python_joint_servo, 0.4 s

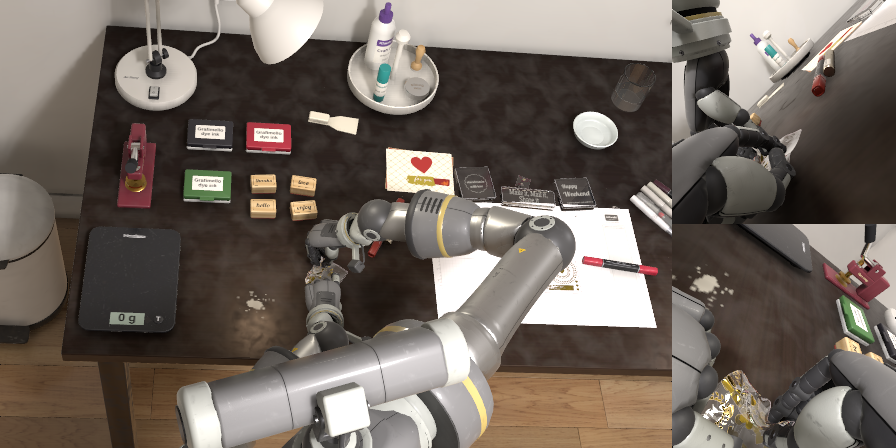R joints 35 86 -41 107 75 -31 3, 537 -414 774, -8 -3 -100, 94 34 -9, 0, tips 12 33 105, 18 46 106, 3 44 105, -11 44 102, -23 46 91. L joints 62 -19 -89 71 -9 -52 58, 477 -368 749, 25 -25 -94, -63 69 -35, 0, tips 27 -65 80, 24 -92 102, 5 -33 54, -8 -32 50, -18 -32 46. Torso joints 167. Camera -20 426 2360, 31 -48 -82, -72 -68 12
right.servo_j([0.616, 1.503, -0.710, 1.862, 1.300, -0.539, 0.053])
right.gripper.move(0.000)
right.move_thumb(0.012, 0.033, 0.105)
right.move_index(0.018, 0.046, 0.106)
right.move_middle(0.003, 0.044, 0.105)
right.move_ring(-0.011, 0.044, 0.102)
right.move_little(-0.023, 0.046, 0.091)
left.servo_j([1.084, -0.330, -1.549, 1.243, -0.155, -0.903, 1.008])
left.gripper.move(0.000)
left.move_thumb(0.027, -0.065, 0.080)
left.move_index(0.024, -0.092, 0.102)
left.move_middle(0.005, -0.033, 0.054)
left.move_ring(-0.008, -0.032, 0.050)
left.move_little(-0.018, -0.032, 0.046)
torso.move(0.167)

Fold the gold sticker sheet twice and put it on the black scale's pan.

right.servo_j([0.650, 1.469, -0.697, 1.839, 1.338, -0.664, 0.017])
right.gripper.move(0.014)
right.move_thumb(0.013, 0.026, 0.105)
right.move_index(0.017, 0.054, 0.104)
right.move_middle(0.004, 0.055, 0.105)
right.move_ring(-0.011, 0.053, 0.102)
right.move_little(-0.023, 0.055, 0.091)
left.servo_j([1.087, -0.333, -1.549, 1.235, -0.146, -0.906, 1.002])
left.move_thumb(0.027, -0.066, 0.079)
left.move_index(0.024, -0.087, 0.104)
left.move_middle(0.004, -0.033, 0.054)
left.move_ring(-0.008, -0.032, 0.049)
left.move_little(-0.019, -0.031, 0.046)
